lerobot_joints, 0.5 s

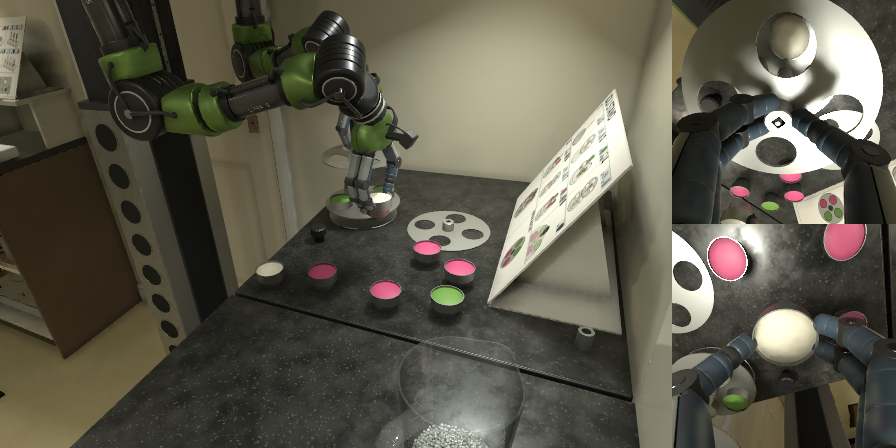R joints -8 4 100 36 -86 117, 506 -94 1016, 2 -1 -100, -27 -96 0, 45, tips 0 -31 145, 12 32 146, -12 30 147. L joints -30 -11 119 -35 -94 -113, 391 110 1030, -2 -5 -100, 72 70 -5, 11, tips 0 13 144, 12 -13 145, -12 -18 146. Torso joints 820. Base. Camera 771 -762 1353, -41 78 -48, 90 43 -7
{"right_j1.pos": -8.5, "right_j2.pos": 4.2, "right_j3.pos": 100.4, "right_j4.pos": 35.6, "right_j5.pos": -85.9, "right_j6.pos": 117.1, "right_grip.pos": 36, "right_thumb_x.pos": 0.0, "right_thumb_y.pos": -31.0, "right_thumb_z.pos": 145.0, "right_index_x.pos": 11.5, "right_index_y.pos": 31.6, "right_index_z.pos": 146.5, "right_middle_x.pos": -11.5, "right_middle_y.pos": 30.4, "right_middle_z.pos": 146.7, "left_j1.pos": -29.6, "left_j2.pos": -11.0, "left_j3.pos": 119.1, "left_j4.pos": -35.4, "left_j5.pos": -94.0, "left_j6.pos": -112.8, "left_grip.pos": 9, "left_thumb_x.pos": 0.0, "left_thumb_y.pos": 13.4, "left_thumb_z.pos": 144.2, "left_index_x.pos": 11.5, "left_index_y.pos": -12.7, "left_index_z.pos": 145.2, "left_middle_x.pos": -11.5, "left_middle_y.pos": -17.7, "left_middle_z.pos": 146.1, "t1.pos": 819.8, "forward.pos": 0.0, "left.pos": 0.0, "turn_left.pos": 0.0}

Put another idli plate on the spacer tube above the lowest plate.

{"right_j1.pos": -8.5, "right_j2.pos": 4.2, "right_j3.pos": 100.5, "right_j4.pos": 35.6, "right_j5.pos": -85.9, "right_j6.pos": 117.1, "right_grip.pos": 24, "right_thumb_x.pos": 0.0, "right_thumb_y.pos": -20.3, "right_thumb_z.pos": 142.5, "right_index_x.pos": 11.5, "right_index_y.pos": 21.6, "right_index_z.pos": 144.5, "right_middle_x.pos": -11.5, "right_middle_y.pos": 21.9, "right_middle_z.pos": 144.7, "left_j1.pos": -29.8, "left_j2.pos": -11.1, "left_j3.pos": 118.4, "left_j4.pos": -35.4, "left_j5.pos": -93.4, "left_j6.pos": -112.2, "left_grip.pos": 0, "left_thumb_x.pos": 0.0, "left_thumb_y.pos": -2.7, "left_thumb_z.pos": 137.1, "left_index_x.pos": 11.5, "left_index_y.pos": -2.9, "left_index_z.pos": 141.3, "left_middle_x.pos": -11.5, "left_middle_y.pos": 2.2, "left_middle_z.pos": 137.3, "t1.pos": 819.9, "forward.pos": 0.1, "left.pos": 0.1, "turn_left.pos": 0.0}
